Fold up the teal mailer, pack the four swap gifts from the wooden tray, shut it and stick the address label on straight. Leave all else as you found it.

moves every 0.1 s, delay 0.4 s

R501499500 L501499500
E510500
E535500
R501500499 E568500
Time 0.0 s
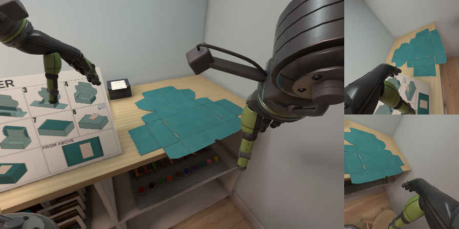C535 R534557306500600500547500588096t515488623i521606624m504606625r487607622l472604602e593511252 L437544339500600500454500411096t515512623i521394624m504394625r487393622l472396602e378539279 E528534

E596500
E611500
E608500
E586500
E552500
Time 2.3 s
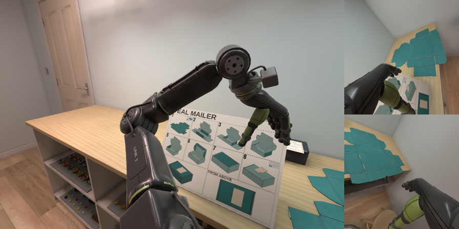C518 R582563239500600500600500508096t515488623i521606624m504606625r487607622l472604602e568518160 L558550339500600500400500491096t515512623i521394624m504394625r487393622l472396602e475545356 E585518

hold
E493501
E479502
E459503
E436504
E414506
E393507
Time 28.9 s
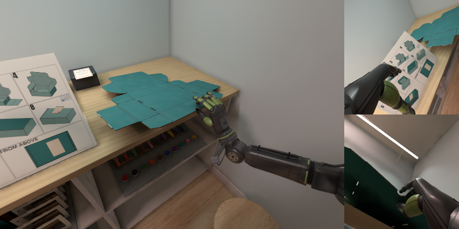C540 R521591368434500575500400499011t515541622i520582629m502551625r487567621l472595607e606591288 L386542289500600500510500400096t515512623i521394624m504394625r487393622l472396602e370537205 E494540

Rr500499500
hold
Rm503483490r500498500l500496501
hold
Ri500499500r500501500
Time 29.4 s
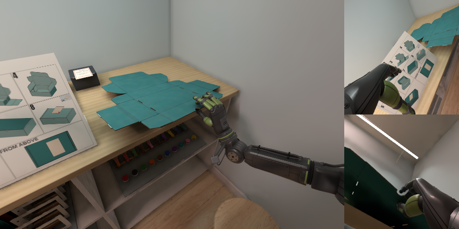C540 R521591368434500575500400499011t516541622i520582629m503551626r487568621l473592608e606591288 L386542289500600500510500400096t515512623i521394624m504394625r487393622l472396602e370537205 E494540

Rr500503500l500498501
hold
Rr500499500
Rr500497499l500501500
R501504500
R502511498499500500500t501517493m503482489r500499500l500502499
R502516497
R502517497
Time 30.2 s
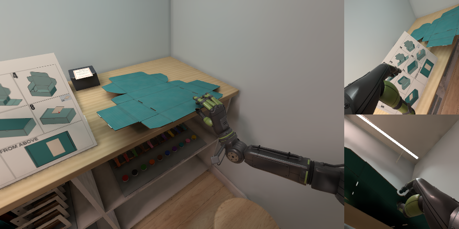C540 R521591368434500575500400499011t515540622i520581629m503551626r488569621l472587610e606591288 L386542289500600500510500400096t515512623i521394624m504394625r487393622l472396602e370537205 E494540

R503515497499500500500
R502513498t501519492r500501500
R502511499499500500500
R501509499
R501507500499500500500t501517493i500501500r500499500
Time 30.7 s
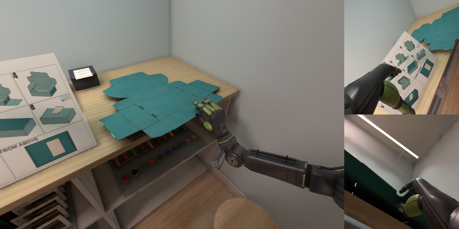C540 R522597367434500575500400500011t515540622i520581629m503551626r488566621l473586610e606593287 L386542289500600500510500400096t515512623i521394624m504394625r487393622l472396602e370537205 E494540

R501505500t501515494i500502500
R501503500t501508497i500501500m501491495l500502500
R500502499t500501500i500499500m500500501r500501500l500501500
R500501499500500500500t500498500i500501500m500502500r500503500l500502499
Rt500497500i500504501m500504500r500506500l500503499e500497502
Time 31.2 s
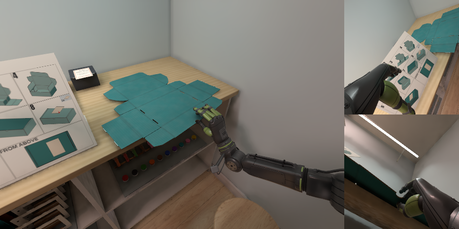C540 R522603367434501575499400501012t515539623i520581629m503551626r488567621l473585610e605595287 L386542289500600500510500400096t515512623i521394624m504394625r487393622l472396602e370537205 E494540

Rt500485500i500510499m500511499r500509500l500506498
R501499501t500482501i500513498m500523498
R501500501i500511498m501517499l499503499
R500500501m501513500l500498501
R498500503t500497500i501504498l499497501
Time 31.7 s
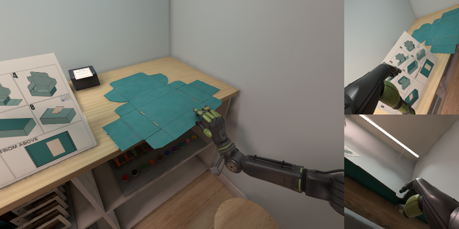C540 R522604366434502575499400501018t515536623i520584629m503554627r488569621l473586610e604595287 L386542289500600500510500400096t515512623i521394624m504394625r487393622l472396602e370537205 E494540

R496500504i501498499l500492501
R495500505i500493499l500491500
R494499505r500501501l501491500
R496499504i500493498l500496499
R499499502i500492499l499501499
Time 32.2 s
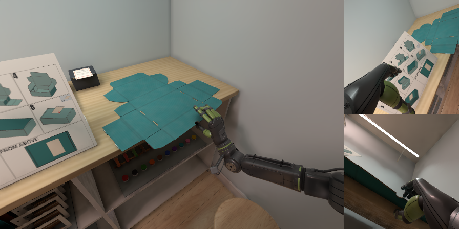C540 R522605367434501575499400501053t515519624i521597627m504576626r488576621l473589609e604595288 L386542289500600500510500400096t515512623i521394624m504394625r487393622l472396602e370537205 E494540

Ri500490499l499501499
Ri500491499
Ri500494500
Rt500504500i500495500m500494499r500494500l500495500
Ri500496500
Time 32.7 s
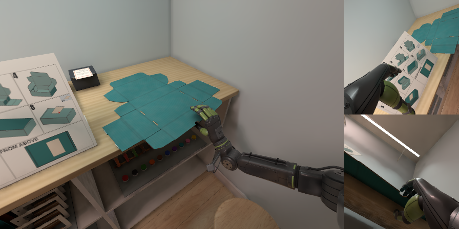C540 R520605369434502575499400501048t515518624i521586626m504577626r488577622l473578610e601596289 L386542289500600500510500400096t515512623i521394624m504394625r487393622l472396602e370537205 E494540

Ri500495500m500494500r500494500l500495500
Rt500503500i500495500m500495500r500494500l500495500
Rt500503500i500495500m500496500r500494500l500495500
Rt500503500i500495500m500495500r500494500l500495500
Rt500503500i500495500m500495500r500494500l500495500
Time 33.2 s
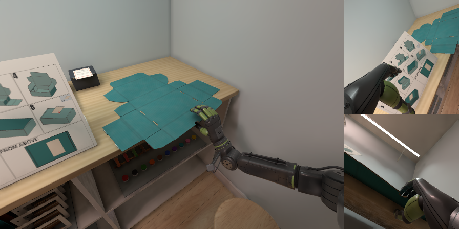C540 R520604369434501575499400501040t515519624i521575625m504574625r488574622l472576609e601596289 L386542289500600500510500400096t515512623i521394624m504394625r487393622l472396602e370537205 E494540

Rt500503500i500495500m500495500r500494500l500495500
Rt500504500i500495500m500495500r500494500l501494500
Rt500504500i500495500m500495500r500494499l501494500
Rt500504500i500495500m500495500r500494499l500494500
Rt500504500i500495500m500495500r500494500l500495500
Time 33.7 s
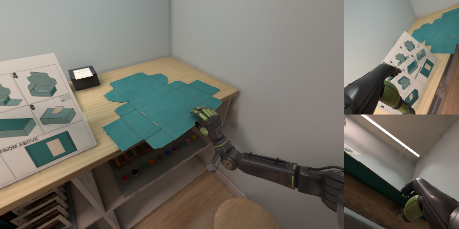C540 R520604369434502575499400501027t515524624i521567625m504565625r488564622l472567609e601596289 L386542289500600500510500400096t515512623i521394624m504394625r487393622l472396602e370537205 E494540

Rt500504500i500495500m500495500l500495500
Rt500504500i500495500m500495500r500496500l500495500
Rt500505500i500495500m500495500r500499500l500496500
Rt500505500i500494500
Rt500505500m500499500
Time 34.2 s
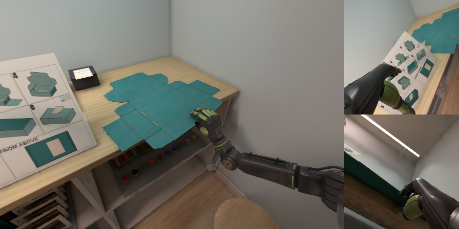C540 R520604369434502575499400501015t515529624i521560625m504558625r488555621l472559609e602596289 L386542289500600500510500400096t515512623i521394624m504394625r487393622l472396602e370537205 E494540

Rt500505500
Rt500505499i500495499m500497499r500498499l500496500
Rt502516494i499489496m501493497r500497499
Rt503527487i498482492m501490495r501495498
Rt504531484i498482491m501490494l501497499
